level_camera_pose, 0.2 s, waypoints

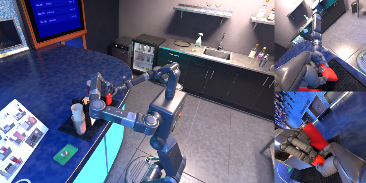R -181 868 1098, -31 20 -93, -93 12 34, 15, tips 13 30 124, 23 59 125, 6 61 125, -10 43 55, -22 42 51. L -186 825 1081, 0 100 0, -57 0 -82, 42, tips 15 -18 124, 24 -73 125, 6 -77 125, -9 -40 66, -22 -39 59. Base. Camera 948, 4 59 81, 100 -7 0
R455717525469520407407512534015t500500500i500500500m500500500r500500500l500500500 L454706520500600500443500418042t500500500i500500500m500500500r500500500l500500500 B500500500

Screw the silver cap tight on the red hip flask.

R455718525469520407407512534000t504539481i497481492m500481490 L453704520500600500443500418035t501495499i500502500m500503500l500500499
